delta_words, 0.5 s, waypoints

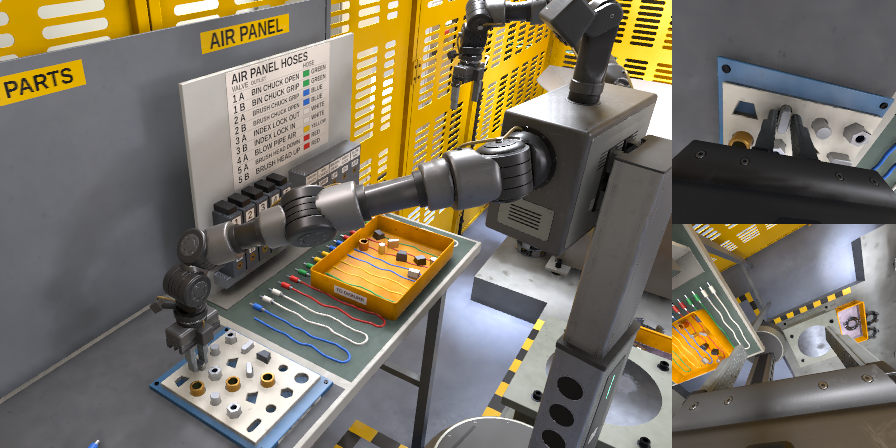R 427 569 1791, 0 100 0, 70 0 71, 110. L -287 899 937, 0 100 0, 56 0 83, 20. Base. Camera 936, 1 50 87, 100 -2 0

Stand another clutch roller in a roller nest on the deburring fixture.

R right 0 L right 26 up 41 away 25 B500500500
